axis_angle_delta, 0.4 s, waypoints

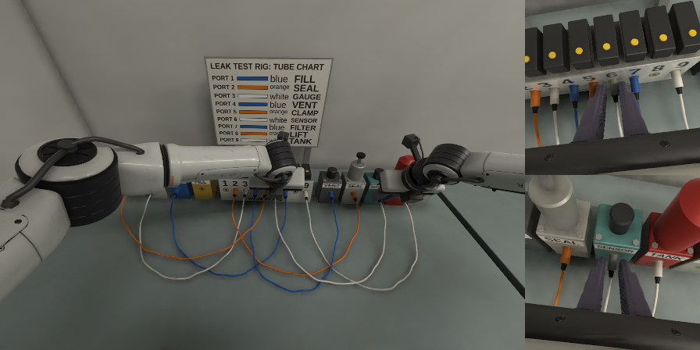R 636 -349 59, 54 -2 -84, -4 -100 0, 19. L 651 -37 59, 54 -2 -84, -5 -100 0, 19. Base. Head 0 38. Camera 156 0 517, 79 0 -62, 0 -100 0

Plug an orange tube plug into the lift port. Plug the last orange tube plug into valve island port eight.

right position: -2.0 0.0 3.2; rotation: -0.02 -0.06 -1.00 0.5
left position: -1.9 0.2 3.2
base: 0.0 0.0 0.0
head: 0.1 0.0
